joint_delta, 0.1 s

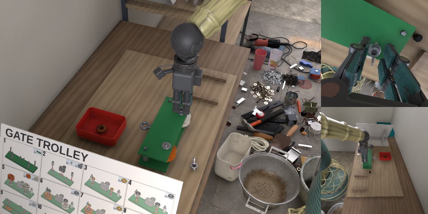R joints 141 19 47 115 -48 -58 47, 610 2 104, 0 0 -100, 30 -95 0, 26. Torso joints 411. Camera 287 699 875, 35 -61 -72, -86 -50 1

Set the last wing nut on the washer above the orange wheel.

R502504508498502489476500
